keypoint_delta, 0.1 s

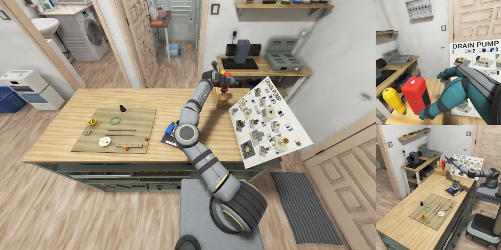R 234 463 672, 13 63 77, 98 2 -18, 75, tips 12 -4 105, 20 83 106, 5 83 105. Base. Head 0 53. Camera 675, 0 80 60, 100 0 0

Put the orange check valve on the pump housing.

R501500499495500501504501500t500500500i500500500m500500500 B500500500 E501500
